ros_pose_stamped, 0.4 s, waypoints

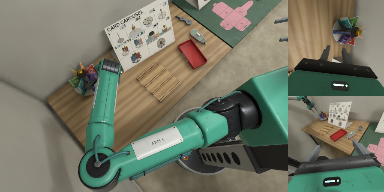R 400 -343 1037, 34 87 -35, 92 -39 -5, 110. L 447 614 983, 30 29 -91, 91 21 36, 41. Base. Camera 44 526 1767, 31 -10 -95, -32 -95 0
right_pose: {position: {x: 0.4000, y: -0.3426, z: 1.0373}, orientation: {x: -0.692, y: -0.443, z: -0.463, w: 0.333}}
right_gripper: {position: 0.1100}
left_pose: {position: {x: 0.4475, y: 0.6141, z: 0.9830}, orientation: {x: 0.592, y: 0.777, z: 0.210, w: 0.031}}
left_gripper: {position: 0.0405}
base: {forward: 0.0000, left: 0.0000, turn_left: 0.000}

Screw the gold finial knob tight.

right_pose: {position: {x: 0.4002, y: -0.3426, z: 1.0370}, orientation: {x: -0.692, y: -0.443, z: -0.463, w: 0.333}}
left_pose: {position: {x: 0.4231, y: 0.5904, z: 0.9879}, orientation: {x: 0.587, y: 0.770, z: 0.246, w: 0.042}}
base: {forward: -0.0002, left: 0.0001, turn_left: 0.000}
